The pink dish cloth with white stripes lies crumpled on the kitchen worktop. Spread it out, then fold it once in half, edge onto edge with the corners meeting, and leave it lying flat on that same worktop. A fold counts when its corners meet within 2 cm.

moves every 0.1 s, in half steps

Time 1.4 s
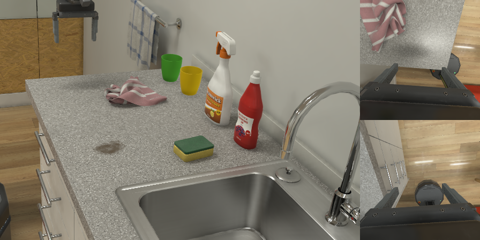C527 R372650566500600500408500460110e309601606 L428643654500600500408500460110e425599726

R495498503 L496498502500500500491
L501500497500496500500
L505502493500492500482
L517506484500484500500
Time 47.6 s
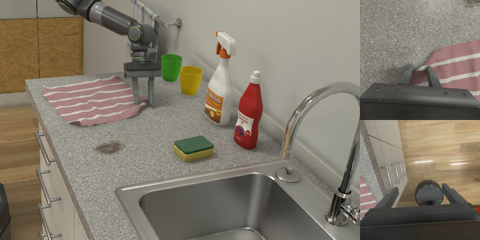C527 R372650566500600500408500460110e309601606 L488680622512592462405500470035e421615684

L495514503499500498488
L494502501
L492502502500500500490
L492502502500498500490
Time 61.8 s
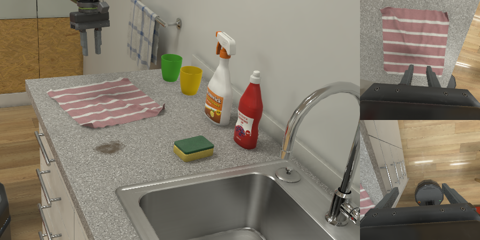C527 R372650566500600500408500460110e309600606 L445646634509599488416501446032e423614708

hold
L500506484499494503494
L503518464499486503487
L507532442500480500500
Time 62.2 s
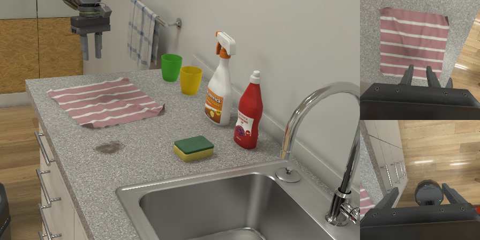C527 R371650567500600500408500460110e309601606 L446649628508599489420500440032e421617703

L512540425500476500481
L513544418498472501500
L513544418498472501487
L514542420497472499500
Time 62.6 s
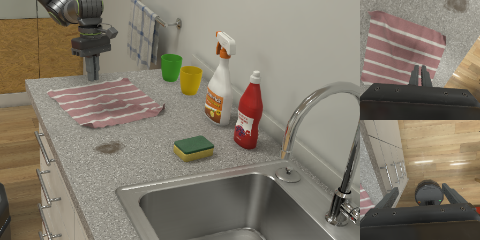C527 R372650566500600500408500460110e309601606 L449659610509599490434498425006e414625682

L515542422497472499494
L517544421497472499500
L515544422498472501500
L511544435497476499500
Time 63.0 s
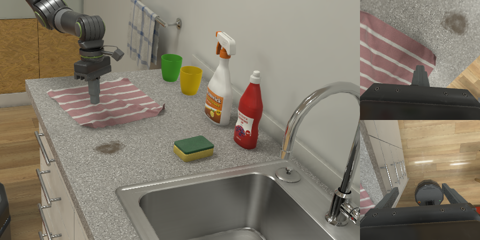C527 R372650566500600500408500460110e309601606 L453669593509599491451497413000e408622661

L507546453497484499500
L502548478499492498500
L501544497
L498532505
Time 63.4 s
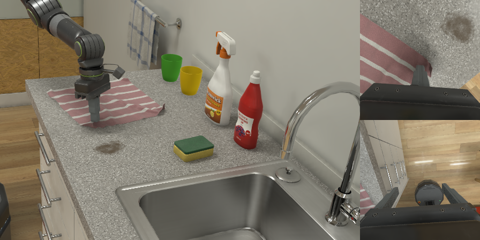C527 R372650566500600500408500460110e309601606 L454680588510599491455497411000e405618652

L496516502497500499512
L494504497
L492498493500500500525
L490498490
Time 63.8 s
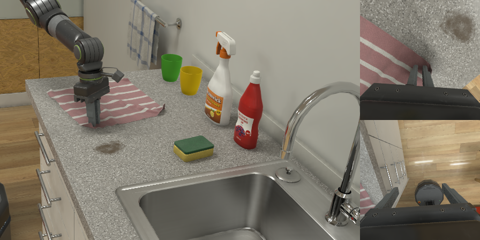C527 R371650566500600500408500460110e309601606 L453681586510599491455496411018e404618651

L490498490499500498526
L489498492
L491500496502498499500
L493500499504500498500
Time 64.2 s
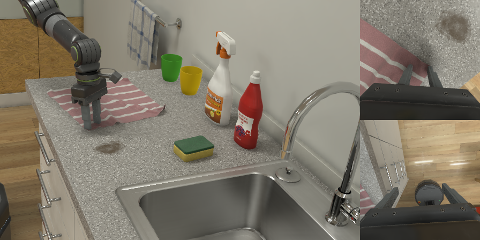C527 R372650566500600500408500460110e309601606 L452681584511599492456497410037e403616648

L494500501505500497500
hold
hold
hold
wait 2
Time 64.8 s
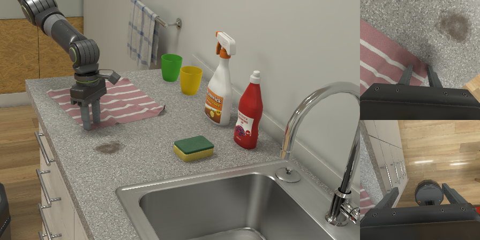C527 R371650566500600500408500460110e309601606 L452681584512599494455500410037e402615646

hold
L496488505
L494476506500500500494
L491460512500504500500
L484452525502510499489
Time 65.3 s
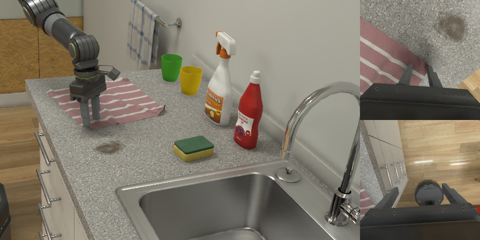C527 R372650566500600500408500460110e309601606 L452677584512599494454500411037e403617649

L473458542501520497500
L460472558501528497494
L453482568501534497500
L452484571501536497494
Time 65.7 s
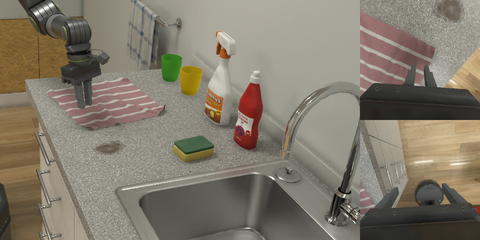C527 R372650566500600500408500460110e309601606 L444670596513599492438501422020e403629665

L450488572502538499500
L449488570504538498495
L449488570504536498500
L450486572502536499500
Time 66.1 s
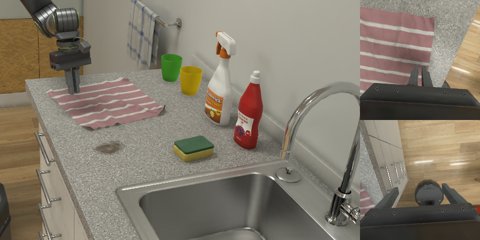C527 R371650566500600500408500460110e309601606 L434668611512599490419504442008e403636682

L450486572501538497500
L452486571503538496492
L453488568504536498500
L456488562502532499500
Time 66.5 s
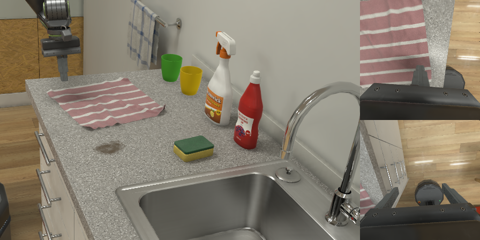C527 R371650566500600500408500460110e309600606 L424665626512599487406507467000e403638700

L465492548502524499500
L476494531502516499500
L488496516500508500500
L496498505
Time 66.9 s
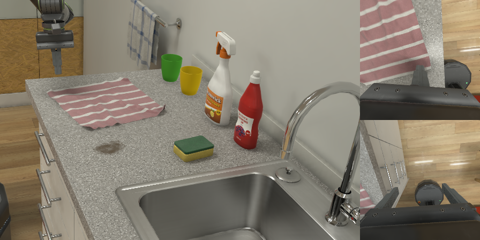C527 R371650566500600500408500460110e309600606 L419664634511598486402508479000e403637708

hold
hold
hold
hold
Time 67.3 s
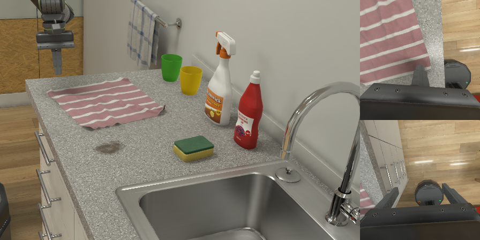C527 R371650566500600500408500460110e309600606 L419664633510599486402507479000e403637708

L510498510501498502510
L528500519503494501512
L551502532504490503500
L569502545505486504517
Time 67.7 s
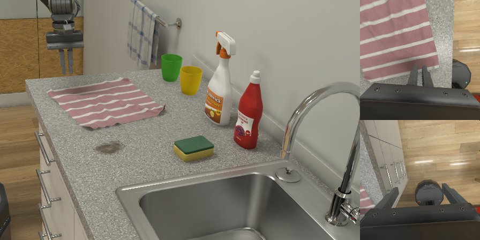C527 R371650566500600500408500460110e309600606 L427665638509599489404506474016e408632713

L581502554506484506500
L584502555506482506506
L586500554505482504500
L584502555505482504506
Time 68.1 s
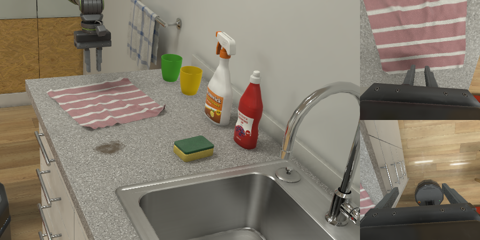C527 R372650566500600500408500460110e309600606 L447666650506600494408503461029e417618722

L584502555505482504500
L586502554506484506503
L582502551506484506500
L574500549505484504500
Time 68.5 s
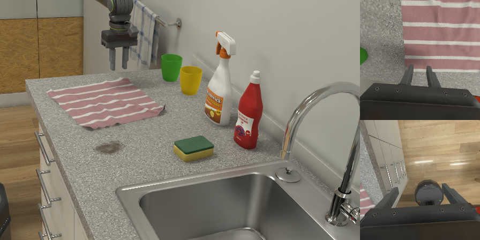C527 R372650566500600500408500460110e309600606 L466667662501600499413500450032e422609723

L554500537504488503500
L533498523503492501500
L513498511
hold
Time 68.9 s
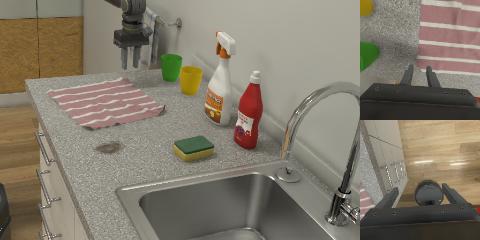C527 R371650566500600500408500460110e309601606 L473667666499600500416499446032e423607721

L496498502
L496498502
L496500502
L496510502
L496524502
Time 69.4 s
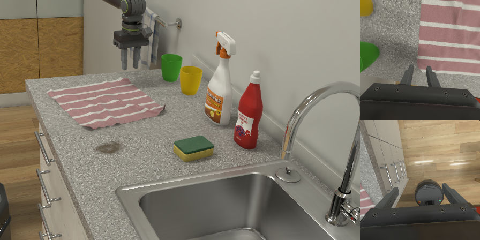C527 R371650566500600500408500460110e309601606 L472668666499600500416500446032e423608721

L496540502499500498500
L497548504
L497546504
L496536502
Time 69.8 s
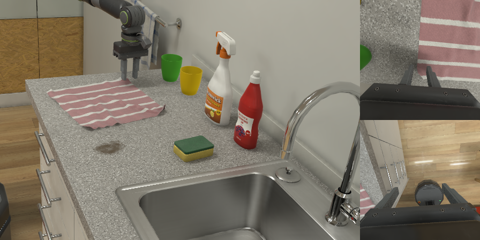C527 R372650566500600500408500460110e309601606 L473678666500600500416500446032e421614718

L496522502
L496512502499500498490
L496502500
L493502499500500500480
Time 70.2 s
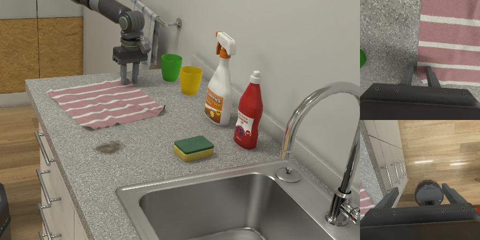C527 R371650566500600500408500460110e309601606 L472682666500600500416500446032e420616717

L493502499
L493502499500500500468
L493502499
L492502502
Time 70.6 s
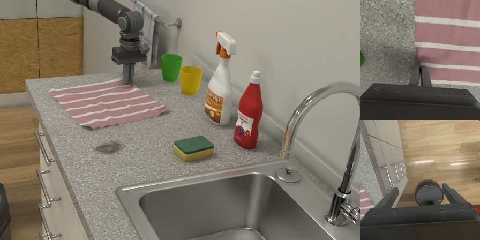C527 R371650566500600500408500460110e309600606 L472682665500600499416500446003e419616717

L492502502
L491502500
L490502498
L490500498
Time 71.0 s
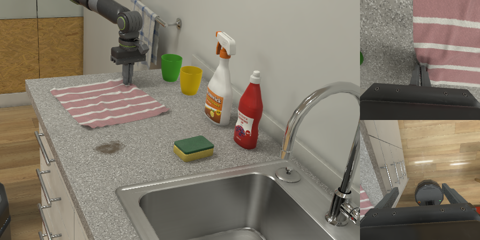C527 R371650566500600500408500460110e309600606 L471682665501600500416500446003e419616718

L486492496
L479480491
L466460479
L453444471
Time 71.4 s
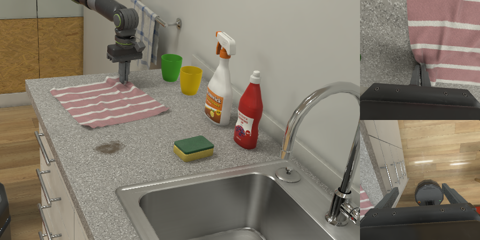C527 R372650566500600500408500460110e309601606 L467678662500600500416500446003e419615719

L442436463500498500500
L435438460
L434438461501498502500
L436440466501498502500
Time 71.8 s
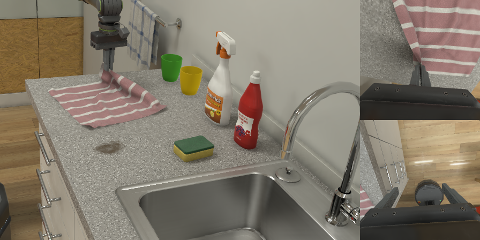C527 R371650566500600500408500460110e309600606 L454665654501600500417501445003e421613720

L437444472500498500500
L438450477
L439464476
L439484471499498503500
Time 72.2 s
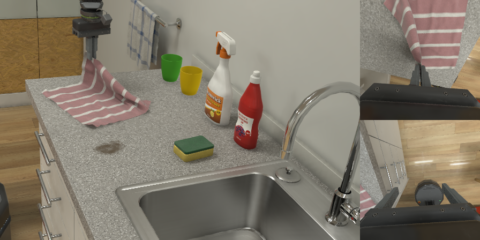C527 R371650566500600500408500460110e309600606 L441655648501600500417501444003e421613717

L440508469498498501500
L440526464496498500500
L442542463492498502500
L445552466489500501500
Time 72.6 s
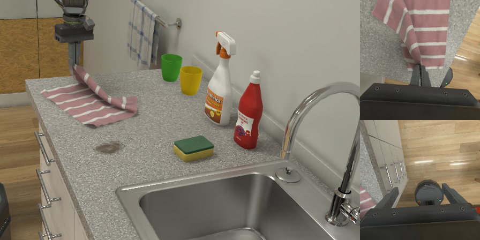C527 R371650566500600500408500460110e309600606 L428660640500600497418498443003e414626711

L450562470491500500500
L456566474
L466562479502500499500
L476556485508500498500
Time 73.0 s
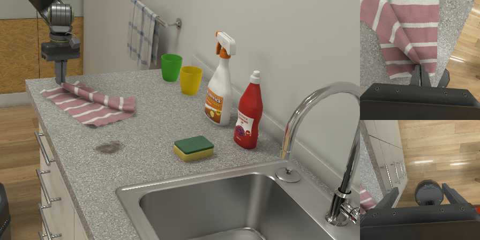C527 R371650566500600500408500460110e309600606 L419674634500600494418496443003e401639705

L485538492511500499500
L491520496509500500515
hold
L496498502502500499523
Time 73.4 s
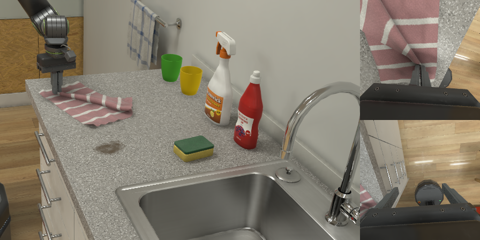C527 R371650566500600500408500460110e309600606 L417680632500600500418500443003e396643700

L497494504
L496492502
L498484501497500499500
L499472498493500499504
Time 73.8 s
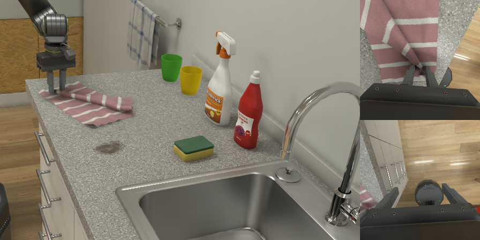C527 R371650566500600500408500460110e309600606 L417678632500600499418500443026e396643700

L506456499491500500500
L517444502489500501500
L534438504493500499500
L551440507497502499504
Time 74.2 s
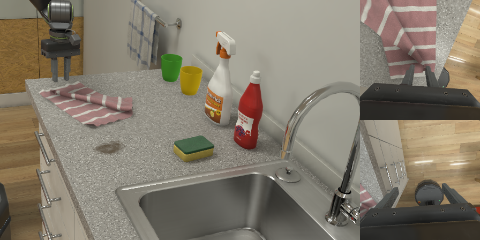C527 R371650566500600500408500460110e309600606 L422667632500600493418496443027e405636704

L561442508501502497500
L566442510503502496500
L565444511503502496500
L558448510503502496500
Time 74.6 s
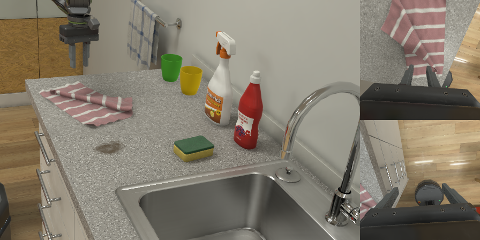C527 R372650566500600500408500460110e309600606 L437655634502600494417499444031e417622705

L543460509504502498500
L528474505
L511486503
L501494502
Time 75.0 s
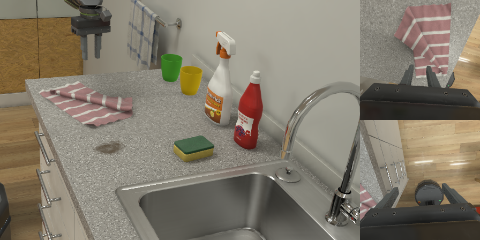C527 R372650566500600500408500460110e309601606 L444649635502600496416500445031e421617704

hold
hold
L479512500499498498500
L458528498498494501497
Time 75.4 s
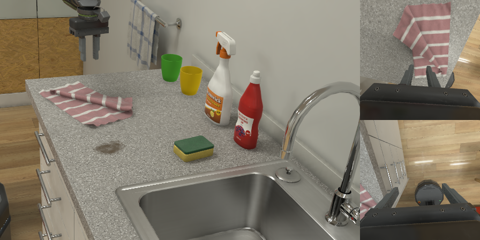C527 R372650566500600500408500460110e309601606 L441652635503600495417500444031e421618705

L437542497497490504500
L423554496496488505500
L416560495495486503500
L418560496497486504497
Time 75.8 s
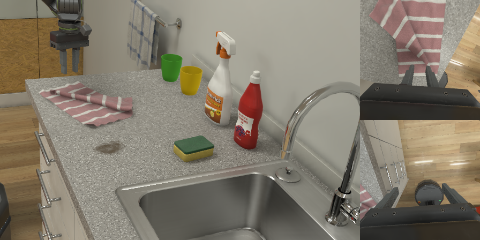C527 R371650566500600500408500460110e309601606 L425664634501600492423496436026e411630706

L435562497504490503500
L452562496509492500500
L474556498511496499500
L491548500509500500500
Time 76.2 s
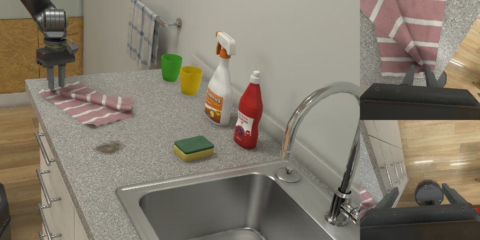C527 R371650566500600500408500460110e309600606 L417677633501600499426500432026e397642702

L498532501
L499516503
hold
hold
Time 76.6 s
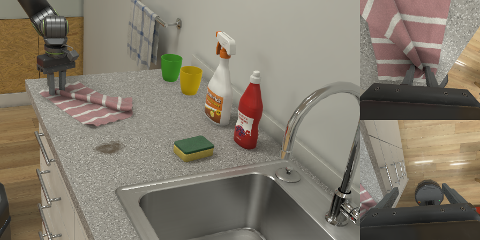C527 R372650566500600500408500460110e309600606 L417681633501600500426500433026e395644701

L497498499500500500491
hold
L498498501
hold
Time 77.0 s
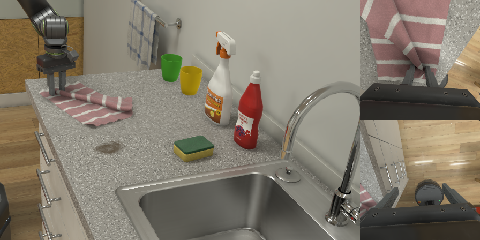C527 R371650566500600500408500460110e309600606 L417681633500600500426500433023e395644701

hold
hold
L496498502500500500493
L499498503
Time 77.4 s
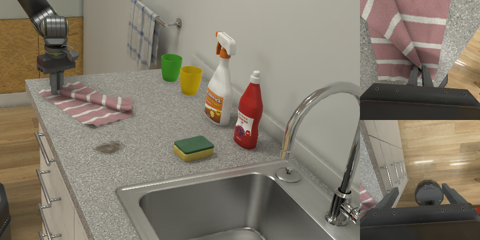C527 R371650566500600500408500460110e309600606 L417681633500600500426500433010e395644701

hold
hold
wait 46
L496498502499500498495
L496498502499500498495
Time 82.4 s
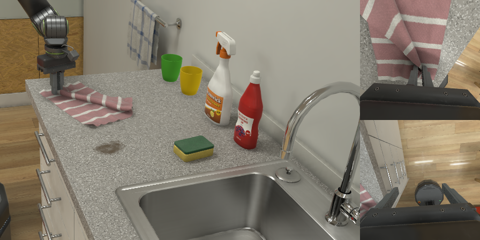C527 R371650566500600500408500460110e309600606 L417681633501600500426500433010e395644701

L499498503500500500495
hold
hold
hold
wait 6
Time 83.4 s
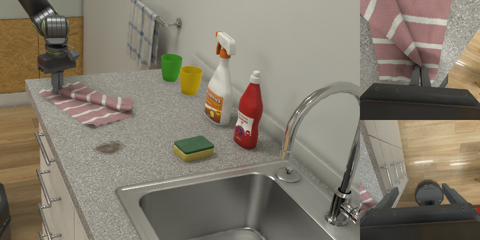C527 R371650566500600500408500460110e309600606 L418681633501600500426500433003e396644701

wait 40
L499500503
L500500504
L501500506
hold
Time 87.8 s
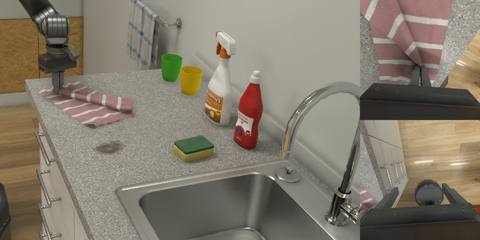C527 R371650566500600500408500460110e309600606 L418681634501600500426500433003e396643702

hold
hold
L498488505497500499500
L500472509494500501500
L506452515491500500500
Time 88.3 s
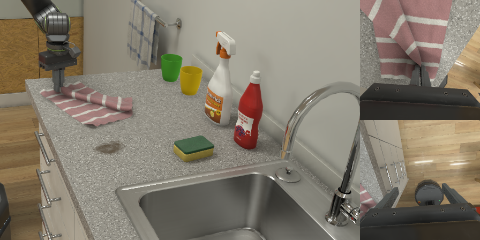C527 R371650566500600500408500460110e309600606 L419678635500600497426498433003e398642704

L511438521493500499500
L520430528498500501500
L528428531504500500500
L534430534507500501500
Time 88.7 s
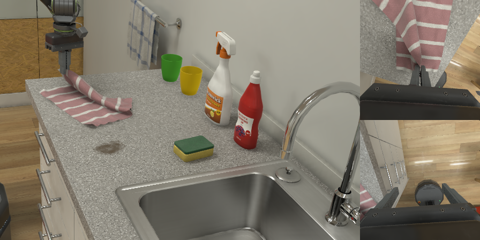C527 R372650567500600500408500460110e309600606 L423664640501600496426498433003e410630711

L536436537507500501500
L537444539504500500500
L533456537
L519472524
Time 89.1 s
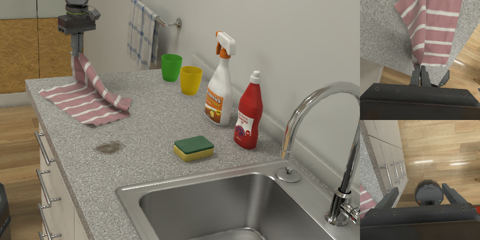C527 R372650566500600500408500460110e309600606 L432652648500600499426500433003e421613719

L503488505
L481504485494500501500
L461516466489500501500
L450530458490500498500
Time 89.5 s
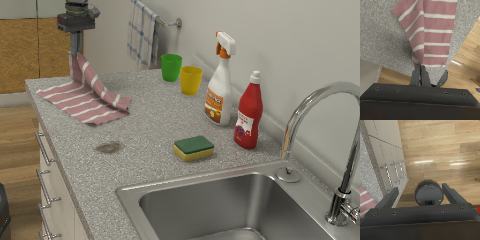C527 R371650566500600500408500460110e309600606 L429652645500600495426496433003e420615718

L447540456491500500500
L450548457
L455556463
L461564469
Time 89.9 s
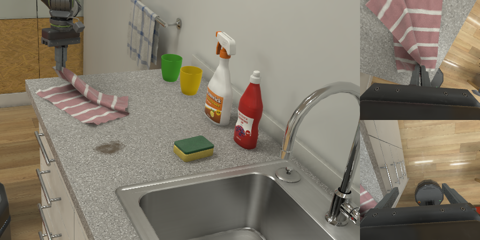C527 R371650566500600500408500460110e309600606 L419663636499600491426494433003e407633709

L465566473502500499500
L473560480506500499500
L481552485510500497500
L486536491510500497500
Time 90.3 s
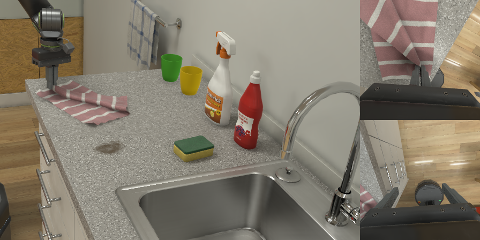C527 R371650566500600500408500460110e309600606 L413677631500600496426497433003e394644700

L492522498508500498515
hold
L498496501502500499523
L498492501
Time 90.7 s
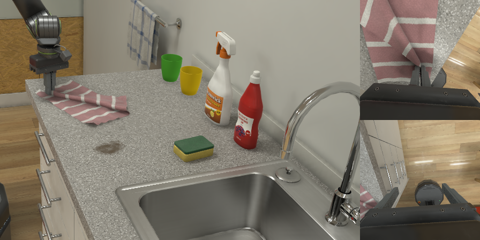C527 R371650566500600500408500460110e309600606 L412680630501600500426500433008e391646698

L498492501
L497486499496500500500
L497476499489500501500
L502462499483500502500
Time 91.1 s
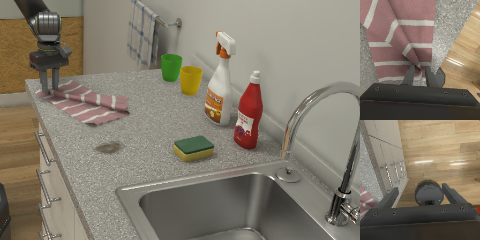C527 R371650566500600500408500460110e309600606 L412677630500600496426498433026e393645699

L512448501479500502503
L531440506485502501500
L551438511494502501505
L567438514500504500500
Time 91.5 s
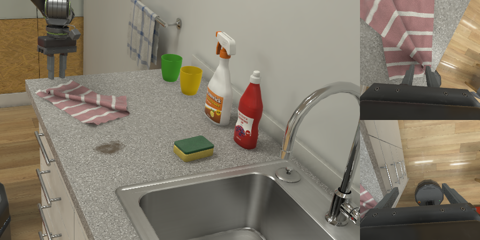C527 R371650567500600500408500460110e309600606 L419665631499599486425490434031e406635707

L575440517504504500500
L573442518506504499500
L567444519505504497500
L549458515505502497500
